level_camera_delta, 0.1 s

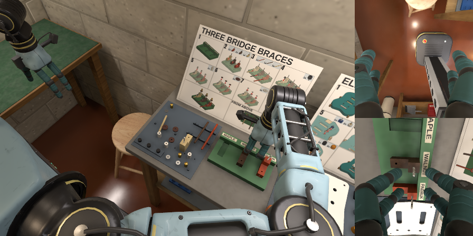R 259 609 338, -1 100 1, 47 0 88, 34, tips 19 -25 131, 19 25 131, -19 25 131, -19 -25 131. L -392 506 500, 0 100 0, 86 0 -52, 112, tips 19 66 131, 19 -66 131, -19 -66 131, -19 66 131. Base. Camera 1553, 2 81 59, 100 -2 0

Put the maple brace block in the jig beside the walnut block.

R474483511500452500501t500499500i500500500m500500500r500500500 L500500500500500500500 B500500500
